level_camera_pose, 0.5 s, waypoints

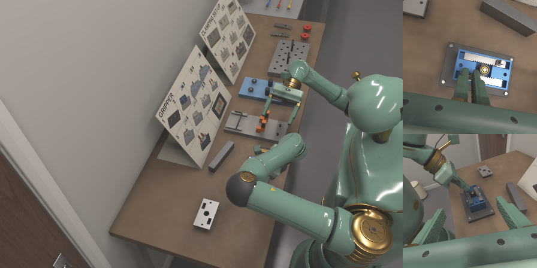R 204 1043 953, -46 38 -80, -87 -1 49, 90. L 127 1138 777, -45 88 17, 34 -1 94, 7. Base. Camera 1219, -5 76 65, 100 7 0
R551761488454538420413499549090 L532784444455588517534499594007 B500500500

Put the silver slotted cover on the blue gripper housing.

L532784444456588517534499594019
